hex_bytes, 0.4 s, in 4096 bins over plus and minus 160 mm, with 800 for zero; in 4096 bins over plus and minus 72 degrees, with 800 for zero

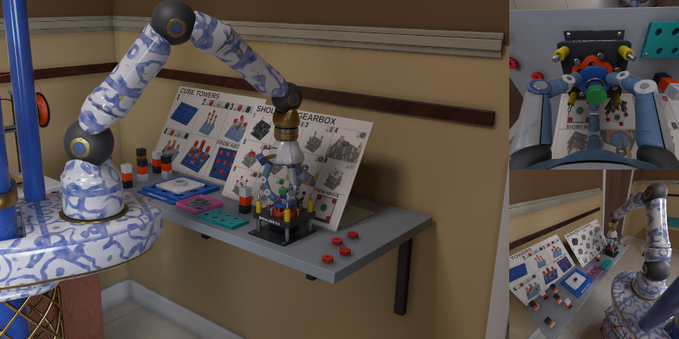R 79 486 1405, 0 100 0, -29 0 96, 42, tips 0 -30 146, 25 14 146, -25 14 146. Base. Camera 583, 0 28 96, 100 0 0

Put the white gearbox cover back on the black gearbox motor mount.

8178296228008008009FD8007C18018348198007C5825801800800800
